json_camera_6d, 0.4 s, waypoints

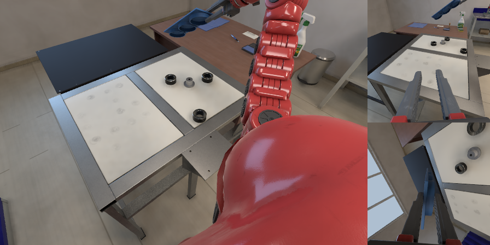R 95 -410 688, -53 -9 84, 1 99 11, 20. L -523 29 445, 50 -38 78, 86 33 -39, 27. Camera 666, 0 -64 -77
{"right": {"position": [0.095, -0.410, 0.688], "rotation": [0.849, -0.063, 0.524, 0.006, 0.994, 0.110], "gripper": 0.020}, "left": {"position": [-0.523, 0.029, 0.445], "rotation": [0.109, -0.861, -0.496, 0.858, 0.334, -0.390], "gripper": 0.027}}

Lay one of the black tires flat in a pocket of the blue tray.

{"right": {"position": [-0.042, -0.369, 0.688], "rotation": [0.639, 0.395, 0.661, -0.266, 0.919, -0.292], "gripper": 0.000}, "left": {"position": [-0.523, 0.029, 0.445], "rotation": [0.109, -0.861, -0.497, 0.858, 0.334, -0.390], "gripper": 0.027}}
